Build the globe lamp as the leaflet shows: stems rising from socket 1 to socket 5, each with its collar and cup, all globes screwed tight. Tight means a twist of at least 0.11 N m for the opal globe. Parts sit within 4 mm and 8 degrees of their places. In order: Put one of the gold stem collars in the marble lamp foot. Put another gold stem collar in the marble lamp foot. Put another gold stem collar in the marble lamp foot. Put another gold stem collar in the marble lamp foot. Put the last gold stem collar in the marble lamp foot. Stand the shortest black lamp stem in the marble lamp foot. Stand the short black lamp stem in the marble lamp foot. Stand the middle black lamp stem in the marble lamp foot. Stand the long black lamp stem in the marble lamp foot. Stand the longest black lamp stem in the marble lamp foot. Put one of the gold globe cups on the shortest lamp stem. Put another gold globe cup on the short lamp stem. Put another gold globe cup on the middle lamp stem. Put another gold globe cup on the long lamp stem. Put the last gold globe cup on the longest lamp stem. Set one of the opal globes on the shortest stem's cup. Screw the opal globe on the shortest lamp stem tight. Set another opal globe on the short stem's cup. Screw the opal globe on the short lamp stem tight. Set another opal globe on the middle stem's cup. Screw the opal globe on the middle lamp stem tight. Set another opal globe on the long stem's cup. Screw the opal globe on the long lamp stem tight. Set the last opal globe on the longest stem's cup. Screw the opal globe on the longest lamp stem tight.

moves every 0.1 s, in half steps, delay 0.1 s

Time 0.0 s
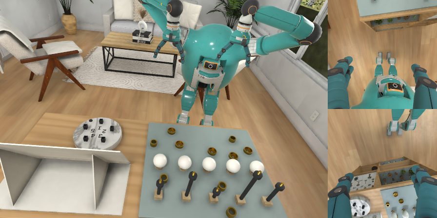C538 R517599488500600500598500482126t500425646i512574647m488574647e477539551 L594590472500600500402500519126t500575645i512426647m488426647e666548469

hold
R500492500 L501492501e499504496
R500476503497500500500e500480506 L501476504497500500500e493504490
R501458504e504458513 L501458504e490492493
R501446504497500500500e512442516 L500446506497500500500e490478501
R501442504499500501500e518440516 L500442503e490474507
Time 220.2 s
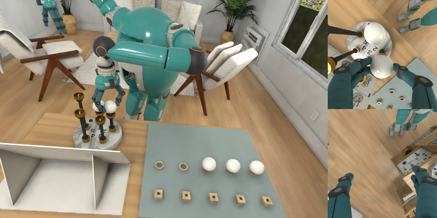C538 R369578501500600499580499440126t500425646i512574647m488574647e375522576 L458618402500600500585500553043t500530645i512470646m488470646e532565404

L500504500500558500500
hold
L499504499499504501500
hold
hold
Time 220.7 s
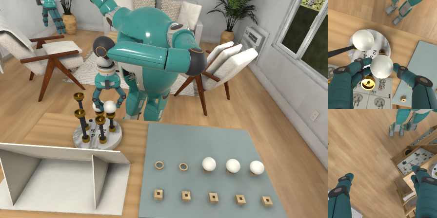C538 R369578501500600499580499440126t500425646i512574647m488574647e375522576 L458618402500600500598500519043t500530645i512470646m488470646e532566404

L500500500500500500500
hold
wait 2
L499502499500496500500t500482495i500514497m500514497
L499504499500490500500t500492498i500506499m500506499
L499504499500478500500t500501500i500499500m500499500
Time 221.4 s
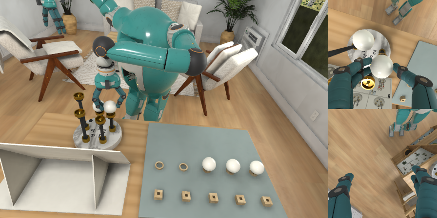C538 R369578501500600499580499440126t500425646i512574647m488574647e375522576 L458618402500600500598500520043t500530645i512470646m488470647e532566404

L501504499500462500500t500502500i500498500m500498500
L501504499500434500500t500503500i500497500m500497500
L501502499500408500500t500503500i500496500m500496500
L500500500499398501500t500503500m500497500
L500500500499396501500
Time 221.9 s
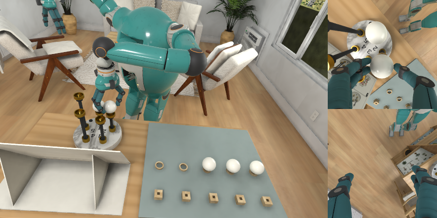C538 R369578501500600499580499440126t500425646i512574647m488574647e375522576 L458619402500600500576500565050t500534645i512467646m488466647e532566404

L500500500500396500500
L500500500501396499500t500501500
L500500500500396500500e500490500
L500500500500394500500
L500498500500396500500
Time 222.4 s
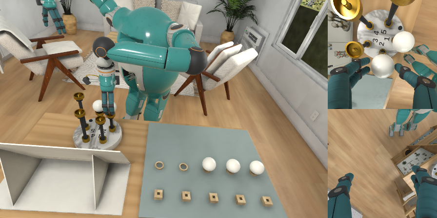C538 R369578501500600499580499440126t500425646i512574647m488574647e375522576 L458619401500600500477500597054t500536645i512465646m488465647e532565404

L500500500500394500500
L500500500500396500500
L500500500500396500500
L500500500500396500500
L500500500500396500500
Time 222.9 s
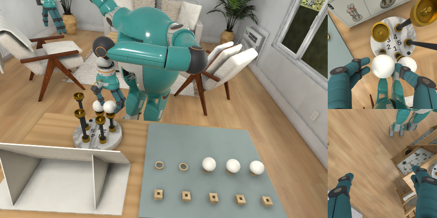C538 R369578501500600499580499440126t500425646i512574647m488574647e375522576 L458619402500600500406500533054t500536645i512465646m488465647e532564404

L500500500500396500500e501490501
L500500500500394500500
L500500500500394500500
L500502500500396500500
L500500500500396500500
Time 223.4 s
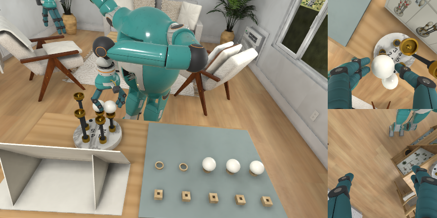C538 R369578501500600499580499440126t500425646i512574647m488574647e375522576 L458619402500600500422500438054t500536645i512465646m488465647e532563405

L500500500500396500500
L500500500500396500500
L500500500500394500500
L500500500500394500500e501488501
L500500500500394500500
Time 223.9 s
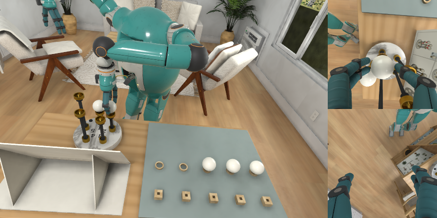C538 R369578501500600499580499440126t500425646i512574647m488574647e375522576 L458619402500600500499500400054t500536645i512465646m488465647e532562405

L500498500500396500500
L500500500500396500500
L500500500501396501500
L500500500501404501500
L500500500500440500500
